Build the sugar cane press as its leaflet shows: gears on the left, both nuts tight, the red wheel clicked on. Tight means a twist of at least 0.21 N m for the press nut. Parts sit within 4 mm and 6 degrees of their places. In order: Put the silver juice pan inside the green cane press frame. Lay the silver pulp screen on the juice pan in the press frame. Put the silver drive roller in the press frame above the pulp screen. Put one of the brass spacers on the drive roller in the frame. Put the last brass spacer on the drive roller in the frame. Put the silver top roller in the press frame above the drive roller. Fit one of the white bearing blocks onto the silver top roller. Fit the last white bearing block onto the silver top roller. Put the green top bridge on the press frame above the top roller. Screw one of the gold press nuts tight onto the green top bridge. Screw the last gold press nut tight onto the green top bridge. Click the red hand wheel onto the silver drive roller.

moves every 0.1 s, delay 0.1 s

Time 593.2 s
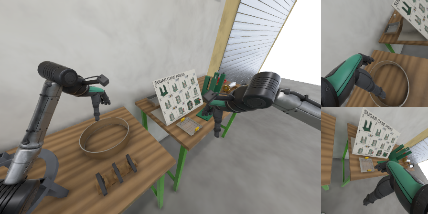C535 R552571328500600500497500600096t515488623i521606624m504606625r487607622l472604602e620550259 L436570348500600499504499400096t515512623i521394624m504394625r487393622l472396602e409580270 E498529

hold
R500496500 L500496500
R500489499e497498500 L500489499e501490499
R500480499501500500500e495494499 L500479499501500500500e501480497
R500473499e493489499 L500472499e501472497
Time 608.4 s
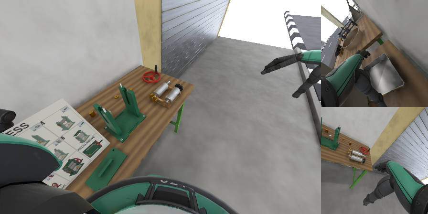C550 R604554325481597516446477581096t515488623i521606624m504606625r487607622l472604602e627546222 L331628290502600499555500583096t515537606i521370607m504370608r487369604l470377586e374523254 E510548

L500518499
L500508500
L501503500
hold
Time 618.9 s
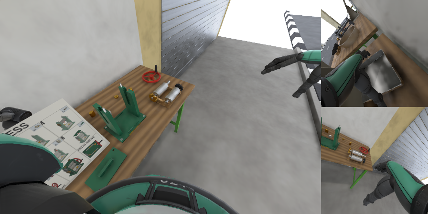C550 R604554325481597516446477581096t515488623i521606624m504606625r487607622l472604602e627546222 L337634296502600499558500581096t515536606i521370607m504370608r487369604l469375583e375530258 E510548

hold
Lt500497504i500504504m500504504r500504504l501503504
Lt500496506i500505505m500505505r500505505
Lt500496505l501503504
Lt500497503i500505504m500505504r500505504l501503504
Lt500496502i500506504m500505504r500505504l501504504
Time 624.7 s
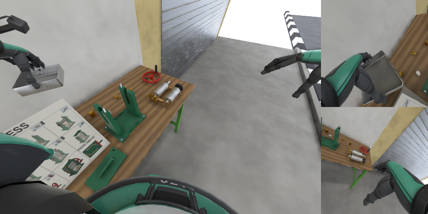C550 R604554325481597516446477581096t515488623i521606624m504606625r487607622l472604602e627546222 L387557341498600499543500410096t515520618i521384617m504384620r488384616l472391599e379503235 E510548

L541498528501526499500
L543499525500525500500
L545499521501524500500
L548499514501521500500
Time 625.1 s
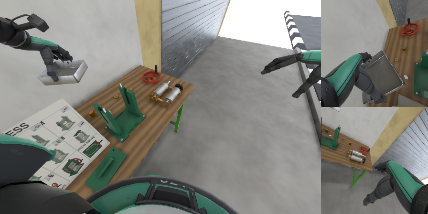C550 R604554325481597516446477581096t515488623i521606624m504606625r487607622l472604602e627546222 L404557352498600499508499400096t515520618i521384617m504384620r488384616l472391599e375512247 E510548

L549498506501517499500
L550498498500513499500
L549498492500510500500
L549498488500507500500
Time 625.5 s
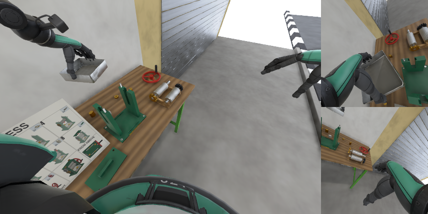C550 R604554325481597516446477581096t515488623i521606624m504606625r487607622l472604602e627546222 L424557354499600500486500401096t516520618i521384617m504384620r488384616l472391599e375524259 E510548

L548498486501505500500
L548498485501505500500
L548498485500505500500
L548499485499506500500
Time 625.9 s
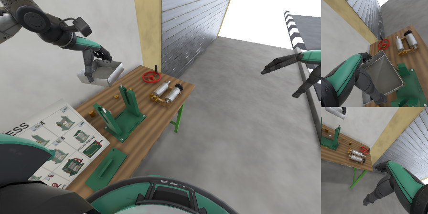C550 R604554325481597516446477581096t515488623i521606624m504606625r487607622l472604602e627546222 L443557349498600501478501402096t516520618i521384617m504384620r488384616l472391599e378535269 E510548

L548499485500506500500
L548499485500506500500
L547498485500505500500
L542498487500505500500
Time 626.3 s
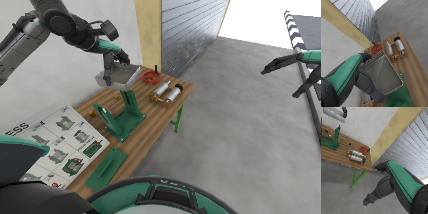C550 R604554325481597516446477581096t515488623i521606624m504606625r487607622l472604602e627546222 L463557343498600501470500404096t516520618i521384617m504384620r488384616l472391599e387546282 E510548

L534498489500504499500
L520499494
hold
L500499499
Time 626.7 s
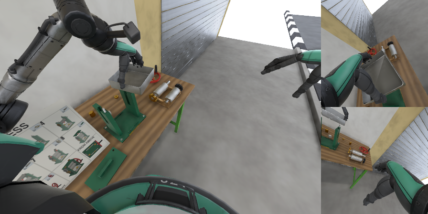C550 R604554325481597516446477581096t515488623i521606624m504606625r487607622l472604602e626546222 L474557339499600501466500406096t516520618i521384617m504384620r488384616l472391599e396550292 E510548

hold
hold
B501499502
B503497508
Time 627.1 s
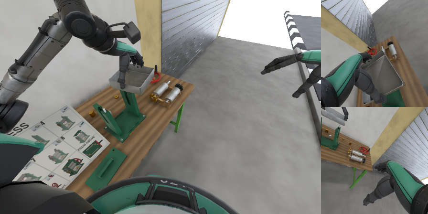C550 R604554325481597516446477581096t515488623i521606624m504606625r487607622l472604602e627546222 L474557339499600501466500406096t516520618i521384617m504384620r488384616l472391599e396550292 E510548

B506493517
B509489526
Lt498476506i500511504m500509502r500507503 B513484535
B516481544
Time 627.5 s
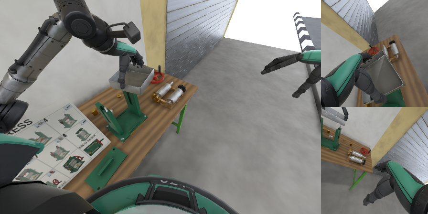C550 R604554325482597516446477581096t515488623i521606624m504606625r487607622l472604602e626546221 L474557339499600501466500406096t516520618i521384617m504384620r488384616l472391599e396550293 E510548

B520478553
L501499501 B523475561
B525472567
B527470573
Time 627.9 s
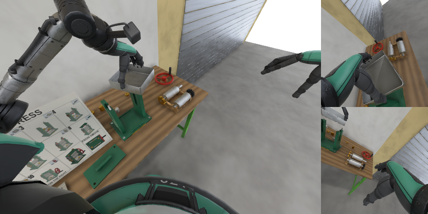C550 R604554325481597516446476581096t515488623i521606624m504606625r487607622l472604602e625546219 L474556339499600501466500406096t515520618i521384617m504384620r487384617l472391599e396550294 E510548

B530468578
B532466583
B533465585
B533465587
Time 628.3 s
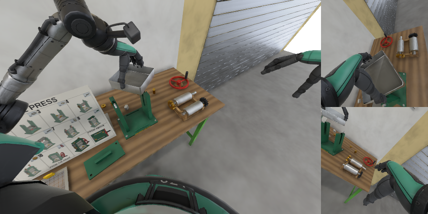C550 R604554325481597516446476581096t515488623i521606624m504606625r487607622l472604602e624546218 L474556339499600501466500406096t515520618i521384617m504384620r487384617l472391599e396550294 E510548

B534464588
Lt497475506r501508503 B534464589
B534464588
B532466585
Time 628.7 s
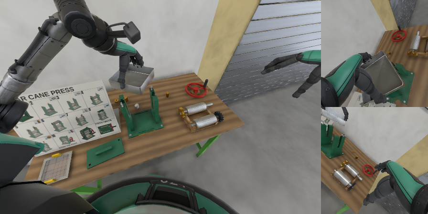C550 R604554325481597516446477581096t515488623i521606624m504606625r487607622l472604602e624546217 L474556339499600501466500406096t515520618i521384617m504384620r488384617l472391599e396550294 E510548

B531467582
B530468578
B528470573
B525473566
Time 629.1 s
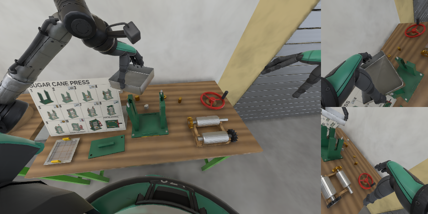C550 R604554325481597516446477581096t515488623i521606624m504606625r487607622l472604602e625546218 L474557339499600501466500406096t515520618i521384617m504384620r488384617l472391599e396550294 E510548

B522475560
B519478552
B516481544
B513485535
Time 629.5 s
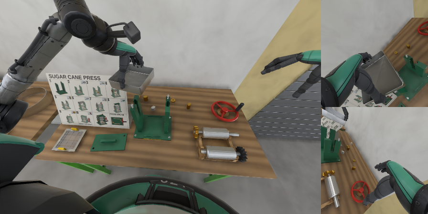C550 R604555325481597516446477581096t515488623i521606624m504606625r487607622l472604602e625546220 L474557339499600501466500406096t515520618i521384617m504384620r488384617l472391599e395550293 E510548

B510489526
B506493516
B502497508
hold
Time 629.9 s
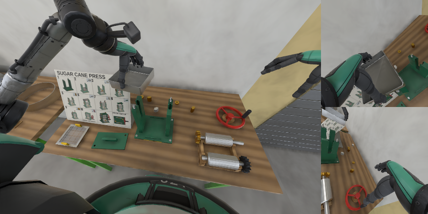C550 R604555325481597515446477581096t515488623i521606624m504606625r487607622l472604602e626546221 L474557339499600500466500406096t515520618i521384617m504384620r488384617l472391599e395550292 E510548

hold
hold
hold
hold
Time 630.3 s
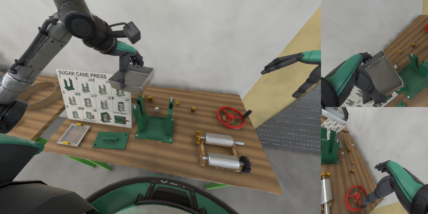C550 R604554325481597516446477581096t515488623i521606624m504606625r487607622l472604602e627546223 L474556339499600501466500406096t515520618i521384617m504384620r488384617l472391599e396550292 E510548

L511504494500497500500
L521509487500494500500
L531513482500492500500
L533515482500491501500e527506520
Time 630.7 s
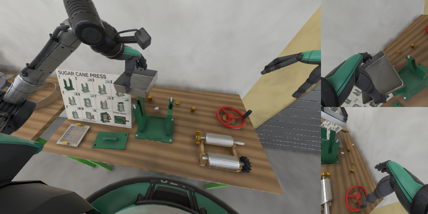C550 R604554325481597516446477581096t515488623i521606624m504606625r487607622l472604602e627546222 L480559336499600500472500404096t515520618i521384617m504384620r488384617l472391599e399552294 E510548

L529513484500493501500e520499517
L522511488500495500500e513492513
L516516490500496500500t499475506i500512504m500508501r500508503e508494508
L513522491500496500500e507500505
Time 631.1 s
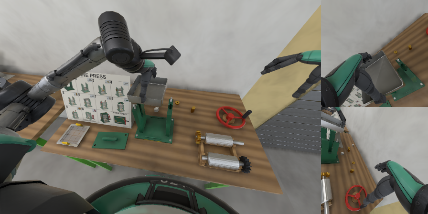C550 R604555325481597516446477581096t515488623i521606624m504606625r487607622l472604602e626545222 L490565330498600500481500402096t515520618i521384617m504384620r488384617l472391599e407552301 E510548

L508527494
L504527497
L501517499
L500505500
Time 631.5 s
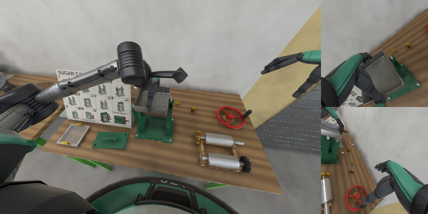C550 R604554325481597516446477581096t515488623i521606624m504606625r487607622l472604602e627546222 L493576328498600500484500401096t515520618i521384617m504384620r487384617l472391599e409554301 E510548

hold
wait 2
L499499500
L498500502
L498501503499499499500
